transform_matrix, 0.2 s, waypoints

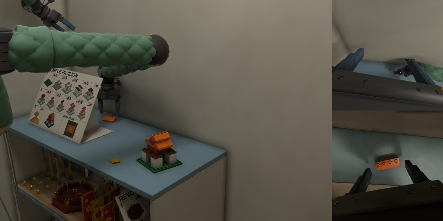R 742 124 47, 0 0 -100, 35 -94 0, 82. L 705 382 439, 75 -18 -64, -8 -98 18, 110. Base. Camera -312 -1281 643, 68 66 -32, 69 -72 -1
right matrix: 0.936 0.351 0.002 0.742 0.351 -0.936 -0.001 0.124 0.002 0.002 -1.000 0.047; gripper: 0.082
left matrix: 0.656 -0.081 0.750 0.705 0.084 -0.980 -0.179 0.382 0.750 0.180 -0.636 0.439; gripper: 0.110
base: 0.000 0.000 0.000

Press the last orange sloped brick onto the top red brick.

right matrix: 0.936 0.351 0.003 0.742 0.351 -0.936 -0.001 0.125 0.002 0.002 -1.000 0.018
left matrix: 0.656 -0.081 0.750 0.705 0.083 -0.981 -0.178 0.382 0.750 0.179 -0.637 0.439
